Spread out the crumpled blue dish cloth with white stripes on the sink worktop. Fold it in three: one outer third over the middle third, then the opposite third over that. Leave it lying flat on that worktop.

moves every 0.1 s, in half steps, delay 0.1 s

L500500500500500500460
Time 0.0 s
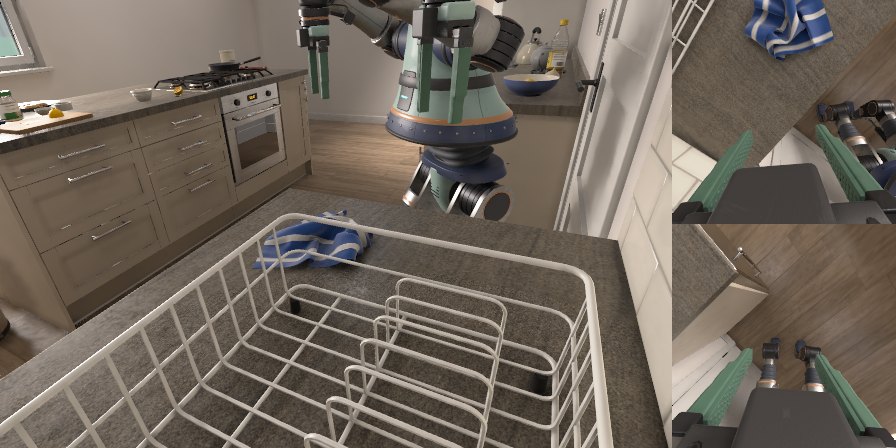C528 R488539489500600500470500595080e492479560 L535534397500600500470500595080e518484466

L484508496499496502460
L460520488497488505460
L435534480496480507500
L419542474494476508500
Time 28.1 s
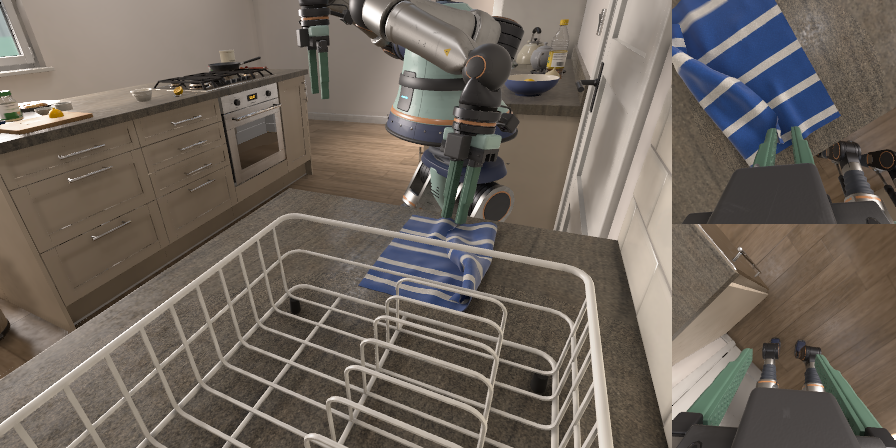C528 R488539489500600500470500595080e492479560 L543578394486598490443500582018e516495457

L489462472500498500500
L488468437500496500500
L485482411500496500500
L484492399500496500500
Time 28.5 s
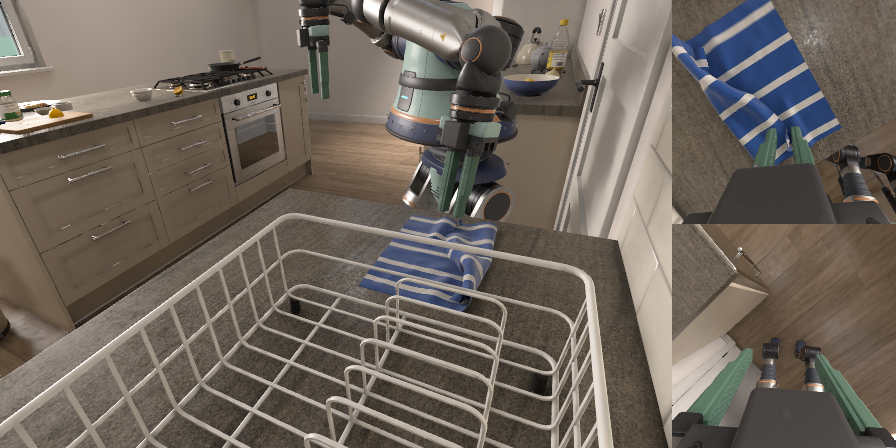C528 R488539489500600500470500595080e492479560 L540571386486598490442500581018e517493455

L483498395498496501500
L484500397498494501500
L484502397
L482508399499496502500
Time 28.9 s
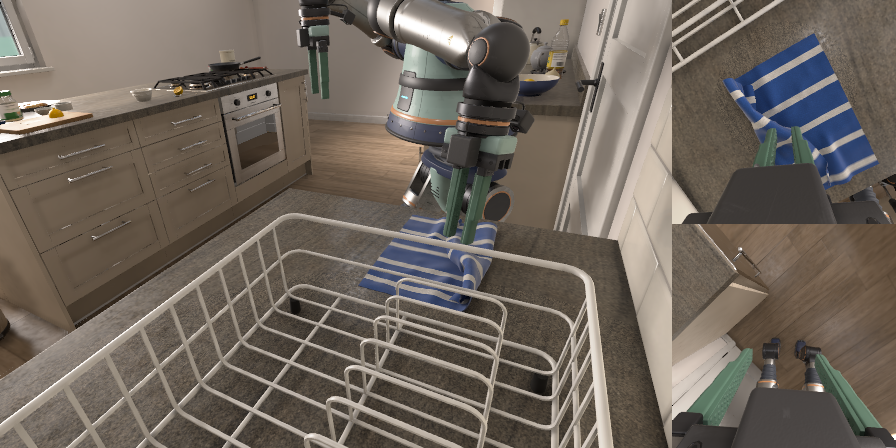C528 R488539489500600500470500595080e492479560 L537571364487599490439500579018e523498439

L484514407499494502500
L489526433
L494534460
L495524481
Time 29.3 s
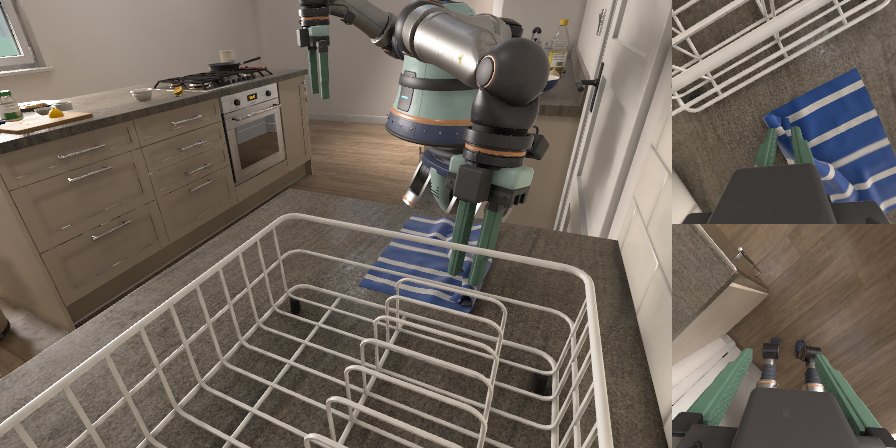C528 R488539489500600500470500595080e492479560 L534575347487599490437500578018e533505425

hold
hold
hold
hold
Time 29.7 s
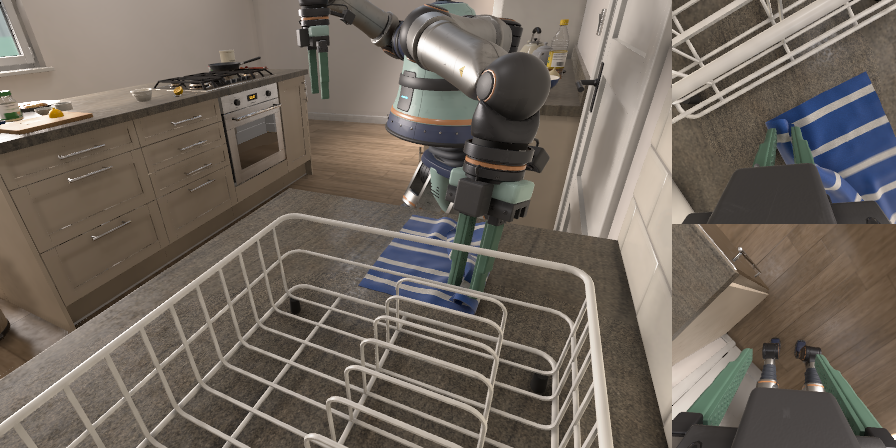C528 R488539489500600500470500595080e492479560 L533577346487599489437500578018e535508423

L500502500
L497510497
L494518493
L494520493
L497518495500498500500
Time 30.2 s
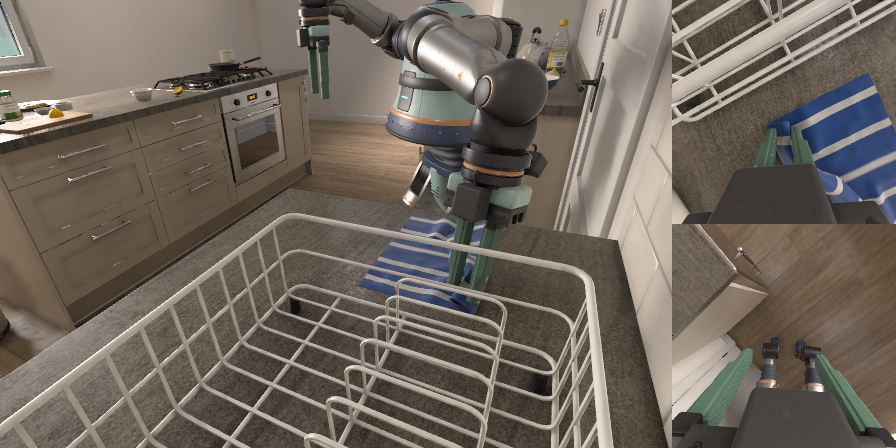C528 R488539489500600500470500595080e492479560 L533579345486598489437500578018e535509422

L497510497
L499504498
hold
L500502500
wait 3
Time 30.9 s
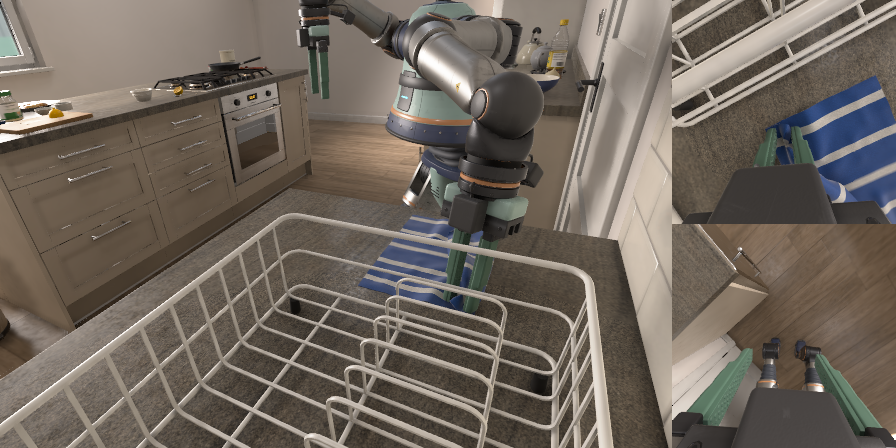C528 R488539489500600500470500595080e492479560 L532581345486598489436500577018e536511421

L500504500
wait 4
L501504498500500500491
L501504498500500500491
L503504497500500500494
L503506497
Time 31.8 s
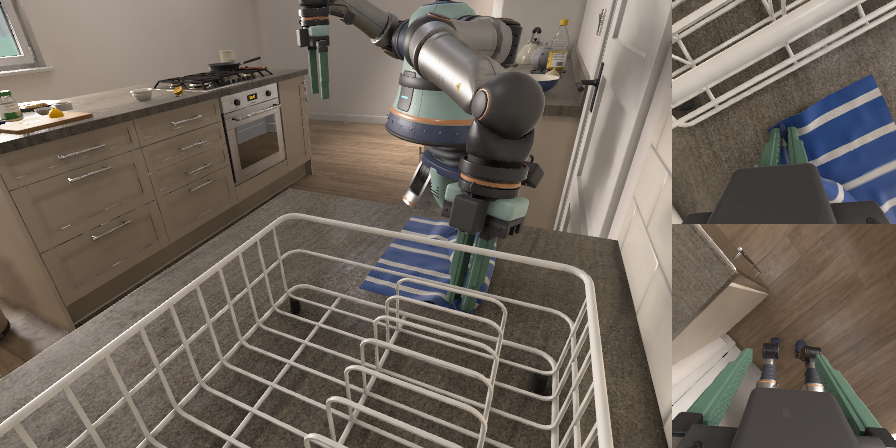C528 R488539489500600500470500595080e492479560 L532581344486598489436500577008e536511421

L501506498500500500495
hold
hold
L494492500500496500500
